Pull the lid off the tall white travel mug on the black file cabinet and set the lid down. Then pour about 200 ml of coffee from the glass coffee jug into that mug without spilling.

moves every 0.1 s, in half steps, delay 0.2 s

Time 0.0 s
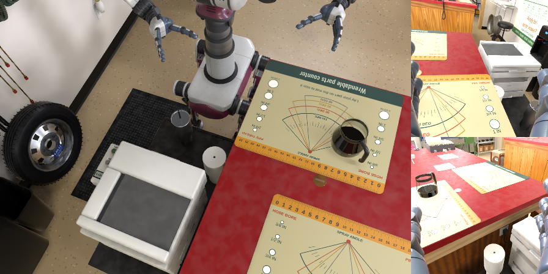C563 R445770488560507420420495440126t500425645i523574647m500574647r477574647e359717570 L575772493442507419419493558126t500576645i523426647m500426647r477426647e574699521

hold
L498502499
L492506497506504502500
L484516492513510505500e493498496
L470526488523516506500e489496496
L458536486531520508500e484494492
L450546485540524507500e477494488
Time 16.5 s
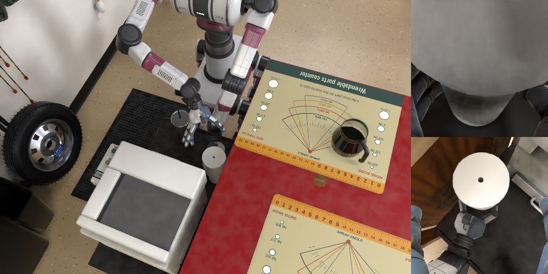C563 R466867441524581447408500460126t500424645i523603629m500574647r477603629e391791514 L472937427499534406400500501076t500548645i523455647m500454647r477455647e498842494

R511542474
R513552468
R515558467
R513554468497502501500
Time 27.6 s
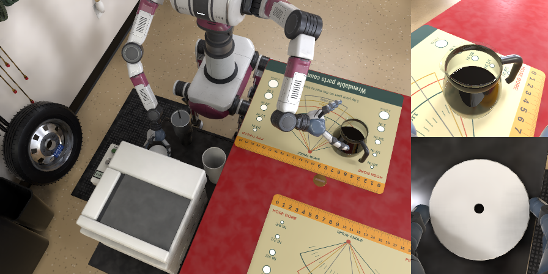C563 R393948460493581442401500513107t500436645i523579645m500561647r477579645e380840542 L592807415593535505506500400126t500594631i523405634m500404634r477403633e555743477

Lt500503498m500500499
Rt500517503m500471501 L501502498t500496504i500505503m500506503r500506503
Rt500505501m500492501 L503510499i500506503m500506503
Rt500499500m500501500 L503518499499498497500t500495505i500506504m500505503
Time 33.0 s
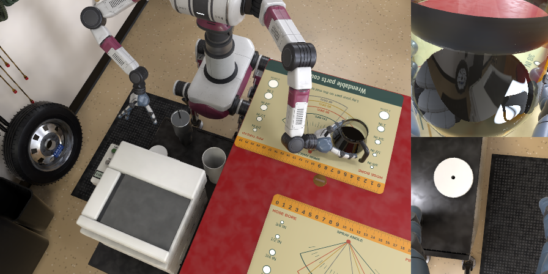C563 R380900485488585448402500522126t500424645i523601631m500574647r477601630e342805563 L607841417596525511511500401124t500566646i523429647m500425645r477429646e554770467

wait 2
L503490499
L500480500
L497464501
L489452502500502500500
L473446505500508500500
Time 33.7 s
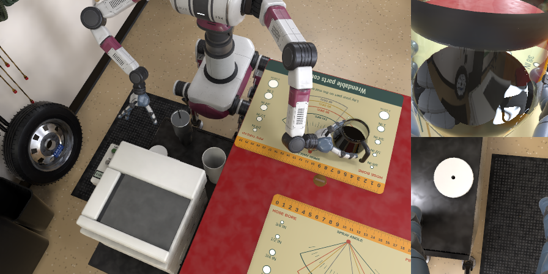C563 R380900485488585449402500522126t500424645i523601631m500574647r477601630e342805563 L607839417596525511511500401124t500567646i523429647m500425646r477429646e555767468

L454450512501514498500
L431462516499522497500
L413478519498528499500
L404488522500532500500
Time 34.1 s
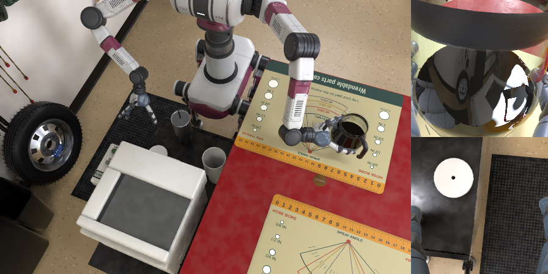C563 R380900485488585448402500522126t500424645i523601630m500574647r477601630e342805563 L600829418597525503503500400124t500567646i523429647m500425646r477429646e554755471

L401490523500532500500
L399490523501532498500
L399490523501532498500
L399492523500532500500
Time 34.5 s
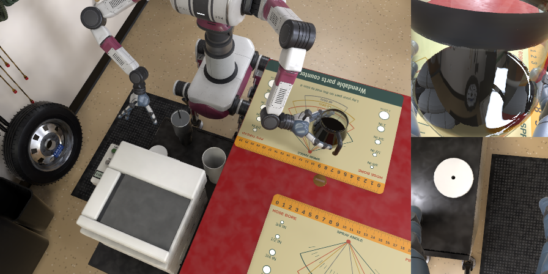C563 R380900485488585448402500522126t500424645i523601630m500574647r477601630e342805563 L580826422595525480479499402124t500567646i523429647m500425646r477429646e547745473

L399492523500532500500i500509503m500512504r500517504
L399492523500532500500e456484504
L399490523500532500500
L399492523500532500500
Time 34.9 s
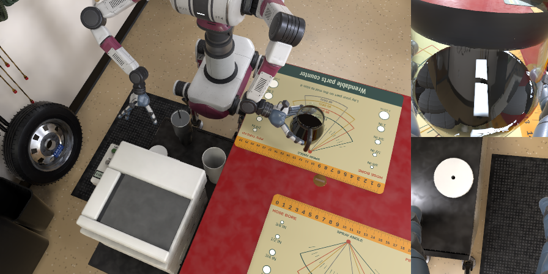C563 R380900485488585448402500522126t500424645i523601630m500574647r477601630e342805563 L558825427587525457456500410124t500567646i523429647m500425646r477429646e538741474

L399492523500534500500
L399492523500534500500
L402490521500532500500
L402492521500532500500
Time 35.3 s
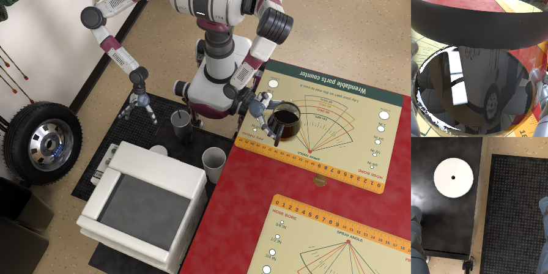C563 R380900485488585449402500522126t500424645i523601630m500574647r477601630e342805563 L537824431574525437435500424124t500567646i523429647m500425646r477429646e527738476

L400492521500534500500
L400492521500534500500
L402492521500534500500
L407496519499534502500
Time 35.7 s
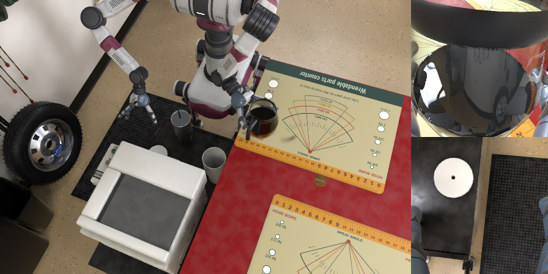C563 R380900485488585449402500522126t500424645i523601630m500574647r477601630e342805563 L515822435556525421418500442124t500567646i523429647m500425646r477429646e515736479

L414502515499534502500
L422510511499534504500
L429516510501534504500
L435520505500532506500
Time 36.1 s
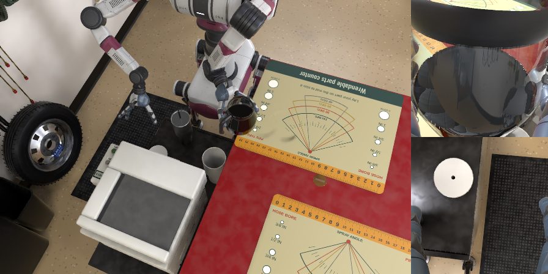C563 R380900485488585448402500522126t500424645i523601630m500574647r477601630e342805563 L496822439535525410407499464124t500567646i523429647m500425646r477429646e507736481

L440524503497532508500
L446530498497534508500
L450534498499534508500
L455536495499532510500i500508502m500511504r500518504
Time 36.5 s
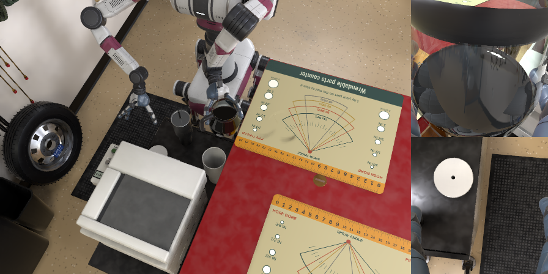C563 R380900485488585448402500522126t500424645i523601630m500574647r477601630e342805563 L481828440511525404401494487124t500567646i523429647m500425646r477429646e501740481

L455536495499532510500
L458538494499534510500
L458540492499534510500
L460542493501532511500
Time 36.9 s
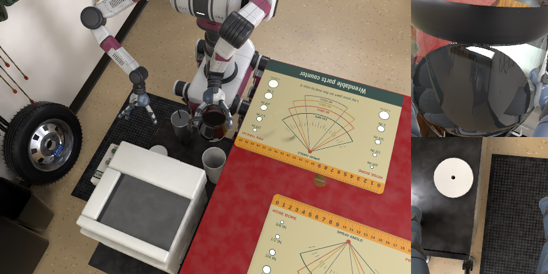C563 R380900485488585449402500522126t500424645i523601630m500574647r477601630e342804563 L471836439486524404401488512123t500566646i523430647m500425646r477429646e499747478

L458540492501532511500
L460540493500532513500
L460544493499530515500
L462546493500528517500
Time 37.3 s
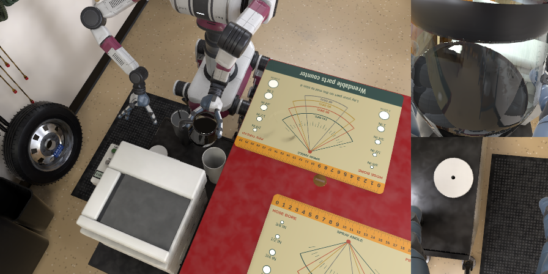C563 R380900485488585449402500522126t500424645i523601630m500574647r477601630e342804563 L461845437461522411408480535123t500566646i523429647m500425646r477429646e498757474

L461546495502526520500
L465544497504520525500i500507503m500511504r500520505e501564485
L471542498507514528500e503566486
L478538501509508530500e511566487
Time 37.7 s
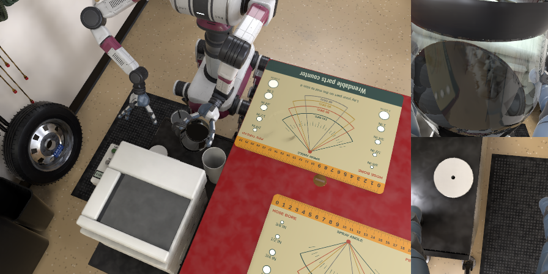C563 R380900485488585449402500522126t500424645i523601630m500574647r477601630e342805563 L452855436441516421421468552123t500566646i523429647m500425646r477429646e498770470

L486534504510504533500e515564488
L490528503510502533500
L490528503510500531500
L490524503510500531500
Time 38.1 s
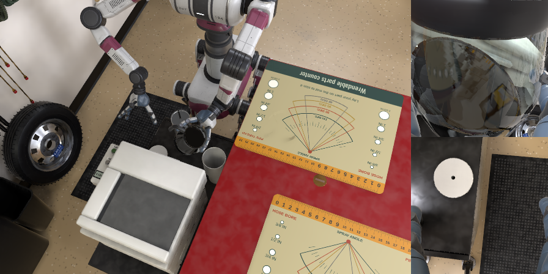C563 R380900485488585448402500522126t500424645i523601630m500574647r477601630e342805563 L447863437434507425434447553124t500566646i523429647m500425645r477429646e500784468

L494522504511500529500
L494520504510500527500
L495516502509500524500
L497512501508500520500i500514504m500515505r500517504
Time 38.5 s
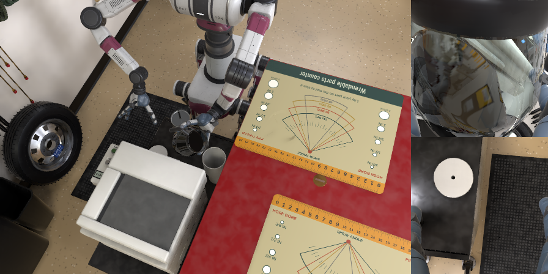C563 R380900485488585448402500522126t500424645i523601630m500574647r477601630e342805563 L445869438434499425447430548124t500566646i523428647m500424645r477429646e503795468

L497508501507500517500
L499506502504500512500
L499504504502500507500t500475503i500514504m500516506
hold
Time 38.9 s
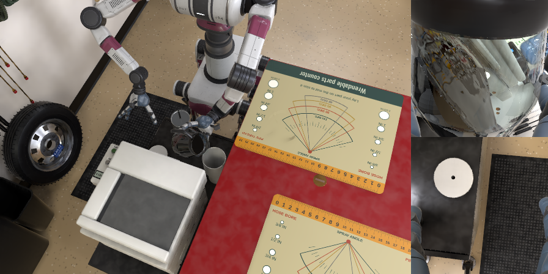C563 R380900485488585448402500522126t500424645i523601630m500574647r477601630e342805563 L444872438434494425458420543123t500566646i523429647m500425645r477429646e505801468

hold
L500498500500500500500
hold
hold
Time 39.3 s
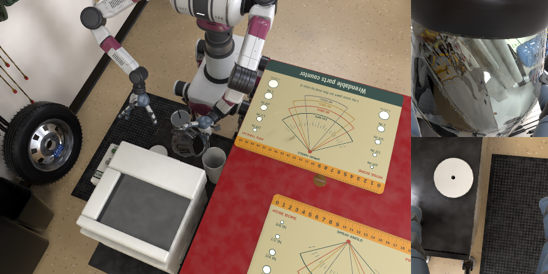C563 R380900485488585448402500522126t500424645i523601630m500574647r477601630e342805563 L444872438434493425460419543124t500566646i523429647m500424646r477429646e505802468

hold
hold
hold
hold
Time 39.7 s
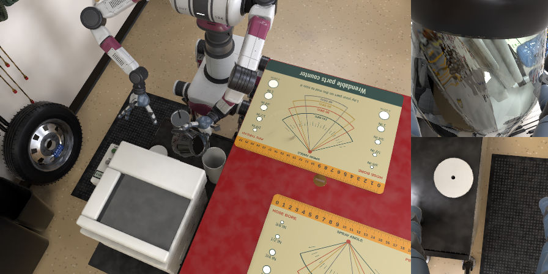C563 R380900485488585448402500522126t500424645i523601630m500574647r477601630e342805563 L444873438434493425460419543124t500566646i523429647m500424646r477429646e505802468

hold
hold
hold
hold
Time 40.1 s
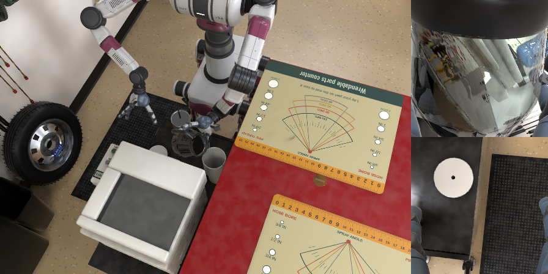C563 R380900485488585448402500522126t500424645i523601630m500574647r477601630e342805563 L444873438434493425460419543124t500566646i523429647m500424646r477429646e505802468

hold
L499494504501498504500
L500492506501498509500
L500492506501498511500
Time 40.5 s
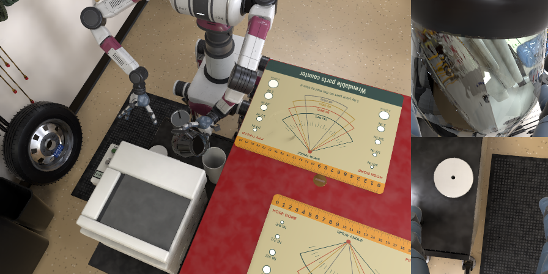C563 R380900485488585448402500522126t500424645i523601630m500574647r477601630e342805563 L444872438435493425460419543124t500566646i523429647m500424646r477429646e505802468

L500492506501496511500
L500490506500496513500
L500490506500498513500
L501492504502500511500
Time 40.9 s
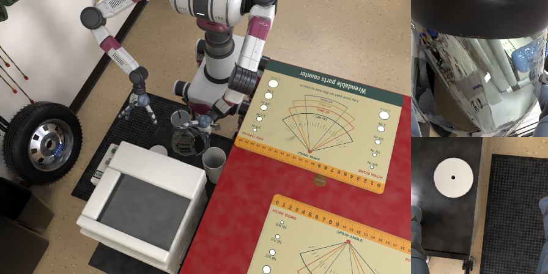C563 R380900485488585449402500522126t500424645i523601630m500574647r477601630e342805563 L444871439437488423466415541124t500566646i523429647m500424646r477429646e505804469

L501494503503500510500
L502494501502500507500
L502494501502500507500
L500494500
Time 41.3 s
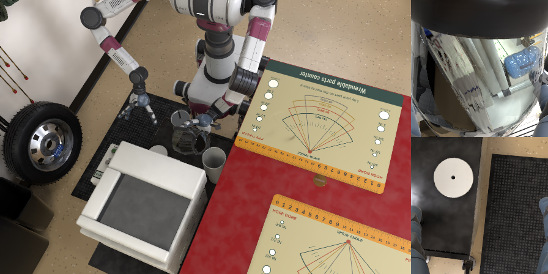C563 R380900485488585448402500522126t500424645i523601630m500574647r477601630e342805563 L445870440439485422473412539124t500566646i523429647m500424646r477429646e506806469

L500494500501500503500
L500494500501500504500
L500496500501500504500
L500496500501500504500
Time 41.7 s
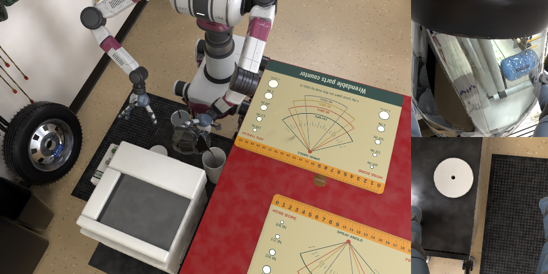C563 R380900485488585448402500522126t500424645i523601630m500574647r477601630e342805563 L445870440439484422476411537124t500566646i523429647m500424646r477429646e507806469

L500496500503500503500
L502494501503500503500
L502494501501500504500
L500492500501500504500
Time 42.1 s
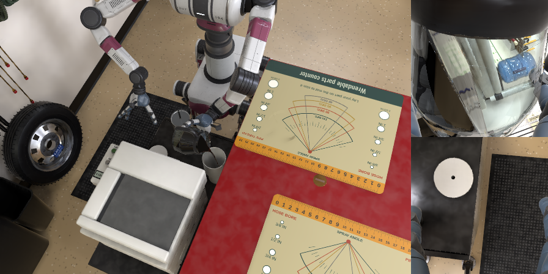C563 R380900485488585448402500522126t500424645i523601630m500574647r477601630e342805563 L445869440440483422479409536124t500566646i523429647m500424646r477429646e507806468

L500492500501500504500
L500492500501500504500
L502494501501500503500e496498501
L503494499501500503500e496496501
